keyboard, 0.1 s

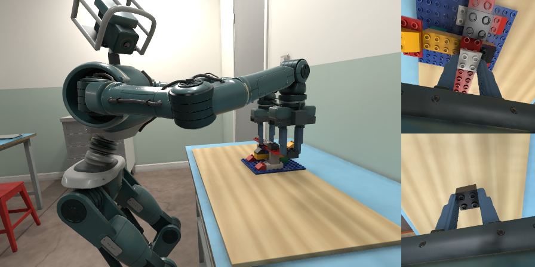R 240 184 599, 0 100 1, 99 0 16, 31. L 243 213 841, 0 100 0, -99 0 -15, 31. Base. Camera 325, -1 21 98, 100 5 0

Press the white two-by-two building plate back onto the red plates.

R> x31 L> f2 s1 x31
